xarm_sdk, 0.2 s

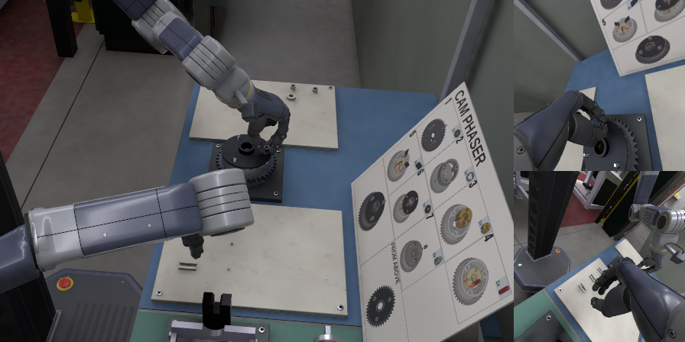R 388 -238 113, 0 0 -100, -34 94 0, 10, tips 15 35 125, 23 59 125, 6 60 125, -10 40 66, -21 39 60. L 488 52 69, 0 0 -100, -87 -50 0, 4, tips 15 -35 124, 24 -54 126, 6 -55 125, -10 -40 66, -21 -40 59. Base. Camera 487 -793 802, -1 73 -69, 100 6 4
right.set_servo_cartesian([388.1, -238.4, 113.2, 179.8, 0.4, -160.1])
right.set_gripper_position(88)
right.move_thumb(14.8, 34.6, 124.7)
right.move_index(23.4, 59.3, 125.4)
right.move_middle(6.3, 59.8, 125.5)
right.move_ring(-9.5, 40.1, 65.8)
right.move_little(-21.0, 38.8, 59.8)
left.set_servo_cartesian([487.6, 52.1, 69.4, 179.7, 0.0, -60.2])
left.set_gripper_position(39)
left.move_thumb(15.3, -35.0, 124.0)
left.move_index(23.9, -54.2, 125.5)
left.move_middle(6.3, -54.6, 124.7)
left.move_ring(-9.7, -40.4, 65.5)
left.move_little(-21.1, -39.5, 58.8)
base.move(0.0, 0.0, 0.0)

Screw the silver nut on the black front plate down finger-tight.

right.set_servo_cartesian([387.7, -237.9, 113.6, 179.9, 0.3, -160.1])
right.set_gripper_position(93)
right.move_thumb(15.0, 35.3, 124.7)
right.move_middle(6.4, 59.7, 125.5)
right.move_ring(-9.6, 40.2, 65.3)
right.move_little(-20.8, 38.7, 59.9)
left.set_servo_cartesian([486.3, 53.3, 69.0, 179.7, 0.1, -87.2])
left.set_gripper_position(0)
left.move_thumb(16.3, -52.0, 118.0)
left.move_index(22.1, -46.8, 122.1)
left.move_middle(5.3, -47.8, 120.8)
left.move_ring(-9.7, -40.4, 63.0)
left.move_little(-20.1, -39.5, 55.8)
base.move(0.0, 0.1, 0.0)
